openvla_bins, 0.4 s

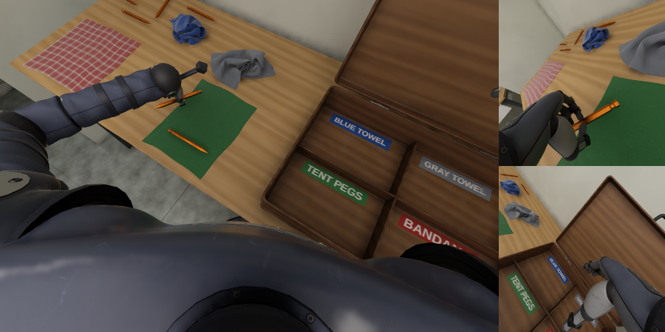R 375 -59 284, 0 36 93, 17 -92 36, 96, tips 15 -12 123, 21 106 124, 4 106 125, -13 107 122, -28 104 102. L -245 -232 716, 0 36 93, 51 80 -31, 2, tips 18 -34 106, 19 -57 108, 7 -45 64, -10 -41 58, -21 -41 53. Base. Head 10 69. Camera 640, 0 -36 -93

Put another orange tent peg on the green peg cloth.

128 128 128 128 128 128 255 128 128 128 128 128 128 128 128 128 128 128 128 128 128 128 136 151 121 129 148 177 0 128 128 128 128 128 128 128 128 128 128 128 128 128 128 128 128 128 128 128 128
